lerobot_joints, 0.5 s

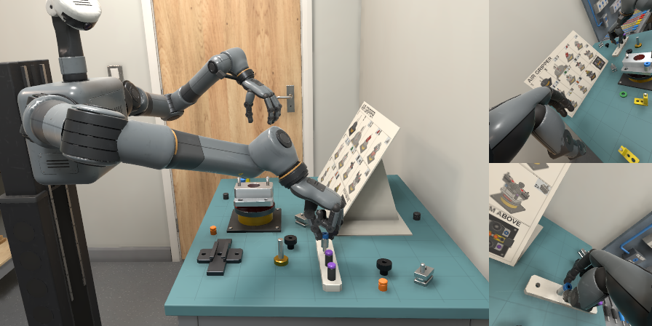R joints 74 67 -87 101 50 -58 82, 673 -238 63, 0 0 -100, 97 -26 0, 0, tips 15 35 123, 25 58 124, 6 45 64, -13 42 57. L joints 17 72 6 127 78 -83 17, 515 291 222, 0 0 -100, -91 43 0, 60, tips 17 -8 124, 27 -84 125, 6 -85 125, -16 -85 121. Torso joints 624. Base. Camera 595 -1046 467, -10 95 -28, 99 9 -6
{"right_j1.pos": 74.2, "right_j2.pos": 67.3, "right_j3.pos": -87.0, "right_j4.pos": 101.4, "right_j5.pos": 49.9, "right_j6.pos": -58.2, "right_j7.pos": 82.0, "right_grip.pos": 0, "right_thumb_x.pos": 14.9, "right_thumb_y.pos": 35.0, "right_thumb_z.pos": 122.9, "right_index_x.pos": 24.5, "right_index_y.pos": 58.4, "right_index_z.pos": 124.4, "right_middle_x.pos": 5.6, "right_middle_y.pos": 44.8, "right_middle_z.pos": 63.6, "right_ring_x.pos": -13.5, "right_ring_y.pos": 42.3, "right_ring_z.pos": 57.0, "left_j1.pos": 17.2, "left_j2.pos": 71.7, "left_j3.pos": 5.5, "left_j4.pos": 127.4, "left_j5.pos": 78.4, "left_j6.pos": -82.5, "left_j7.pos": 17.1, "left_grip.pos": 62, "left_thumb_x.pos": 16.9, "left_thumb_y.pos": -8.5, "left_thumb_z.pos": 124.1, "left_index_x.pos": 27.0, "left_index_y.pos": -84.4, "left_index_z.pos": 124.8, "left_middle_x.pos": 5.6, "left_middle_y.pos": -84.6, "left_middle_z.pos": 124.9, "left_ring_x.pos": -16.0, "left_ring_y.pos": -84.7, "left_ring_z.pos": 120.9, "t1.pos": 623.9, "forward.pos": 0.0, "left.pos": 0.0, "turn_left.pos": 0.0}

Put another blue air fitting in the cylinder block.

{"right_j1.pos": 78.6, "right_j2.pos": 70.0, "right_j3.pos": -84.7, "right_j4.pos": 107.2, "right_j5.pos": 55.2, "right_j6.pos": -63.8, "right_j7.pos": 80.8, "right_grip.pos": 1, "right_thumb_x.pos": 20.5, "right_thumb_y.pos": 53.6, "right_thumb_z.pos": 116.6, "right_index_x.pos": 22.5, "right_index_y.pos": 39.5, "right_index_z.pos": 116.3, "right_middle_x.pos": 5.6, "right_middle_y.pos": 44.9, "right_middle_z.pos": 63.5, "right_ring_x.pos": -13.4, "right_ring_y.pos": 42.4, "right_ring_z.pos": 56.8, "left_j1.pos": 16.7, "left_j2.pos": 71.5, "left_j3.pos": 5.5, "left_j4.pos": 127.5, "left_j5.pos": 78.0, "left_j6.pos": -82.2, "left_j7.pos": 16.9, "left_grip.pos": 62, "left_thumb_x.pos": 16.8, "left_thumb_y.pos": -8.8, "left_thumb_z.pos": 124.1, "left_index_x.pos": 27.5, "left_index_y.pos": -85.2, "left_index_z.pos": 124.8, "left_middle_x.pos": 5.6, "left_middle_y.pos": -85.3, "left_middle_z.pos": 124.9, "left_ring_x.pos": -16.5, "left_ring_y.pos": -85.1, "left_ring_z.pos": 120.9, "t1.pos": 627.0, "forward.pos": 0.0, "left.pos": 0.0, "turn_left.pos": 0.0}
